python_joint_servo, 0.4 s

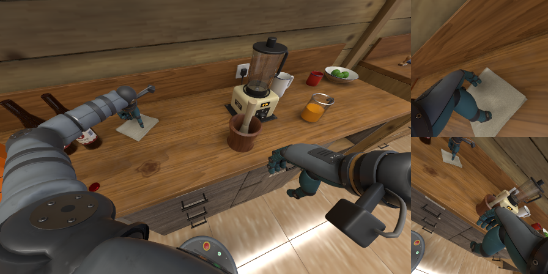R joints 102 59 -77 141 -92 71 -138, 319 -71 186, 0 0 -100, 71 71 0, 44, tips 15 18 124, 21 76 125, 4 76 125, -12 77 122, -27 79 109. L joints 47 76 -51 81 45 -77 80, 429 552 32, 0 0 -100, -30 -96 0, 74, tips 15 -2 125, 24 -92 126, 7 -91 126, -10 -40 66, -22 -39 59. Torso joints 735. Camera 124 35 492, 59 28 -76, 43 -90 0
right.servo_j([1.778, 1.022, -1.338, 2.466, -1.607, 1.242, -2.402])
right.gripper.move(0.044)
right.move_thumb(0.015, 0.018, 0.124)
right.move_index(0.021, 0.076, 0.125)
right.move_middle(0.004, 0.076, 0.125)
right.move_ring(-0.012, 0.077, 0.122)
right.move_little(-0.027, 0.079, 0.109)
left.servo_j([0.826, 1.332, -0.892, 1.414, 0.783, -1.347, 1.399])
left.gripper.move(0.074)
left.move_thumb(0.015, -0.002, 0.125)
left.move_index(0.024, -0.092, 0.126)
left.move_middle(0.007, -0.091, 0.126)
left.move_ring(-0.010, -0.040, 0.066)
left.move_little(-0.022, -0.039, 0.059)
torso.move(0.735)

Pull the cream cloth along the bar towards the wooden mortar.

right.move_thumb(0.015, 0.017, 0.124)
right.move_middle(0.004, 0.077, 0.125)
left.servo_j([0.911, 1.208, -0.883, 1.366, 0.705, -1.513, 1.470])
left.gripper.move(0.043)
left.move_thumb(0.015, -0.019, 0.125)
left.move_index(0.024, -0.076, 0.126)
left.move_middle(0.007, -0.076, 0.126)
left.move_little(-0.021, -0.039, 0.059)
